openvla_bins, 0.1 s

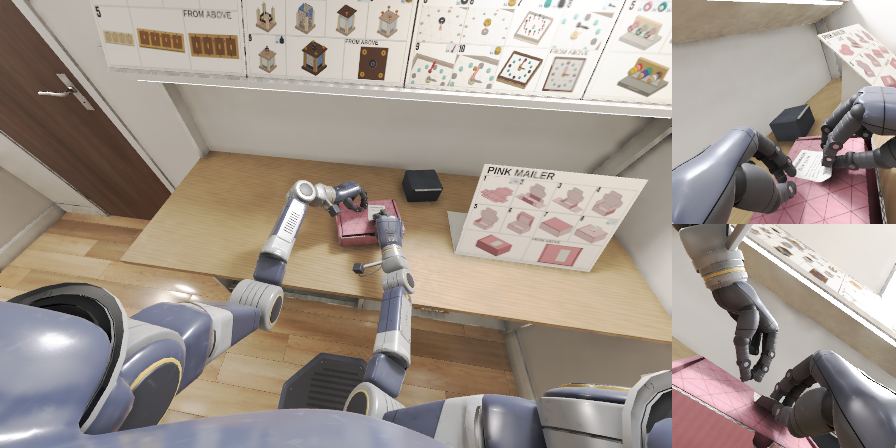R 139 -16 760, -3 -32 95, -3 -95 -32, 0, tips 15 40 124, 25 51 125, 5 50 125, -10 43 56, -22 42 51. L 86 -58 784, 49 48 73, -67 74 -4, 2, tips 15 -38 125, 24 -56 126, 6 -55 125, -10 -40 66, -21 -39 60. Base. Camera 1472, 0 -59 -81

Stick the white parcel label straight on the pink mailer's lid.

128 128 128 128 128 128 0 128 128 128 128 128 128 128 128 128 128 128 128 128 128 128 126 131 130 128 128 128 6 128 128 128 128 128 128 128 128 128 128 128 128 128 128 128 128 128 128
